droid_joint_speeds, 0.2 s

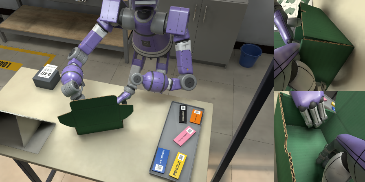R joints 74 35 -38 79 78 -76 -52, 566 -155 818, 1 0 -100, 27 96 0, 43, tips 15 17 124, 21 75 126, 4 76 125, -12 76 122. L joints 66 23 -64 114 1 -70 1, 520 -14 827, 59 28 -76, -49 87 -6, 5, tips 15 -38 123, 21 -57 124, 4 -59 124, -12 -61 121. Torso joints 390. Base. Camera 1263 308 1916, -64 -20 -74, -28 96 -2

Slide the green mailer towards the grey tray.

[-0.01, 0.02, 0.00, 0.04, 0.00, 0.00, 0.02, 0.55, 0.000, 0.000, 0.000, 0.000, 0.000, 0.000, 0.000, 0.000, 0.000, 0.000, 0.000, 0.000, -0.01, 0.00, 0.00, 0.02, -0.01, -0.02, 0.00, 1.00, 0.000, 0.000, 0.000, 0.000, 0.000, 0.000, 0.000, 0.000, 0.000, 0.000, 0.000, 0.000, 0.000, 0.148, 0.084, 0.00]
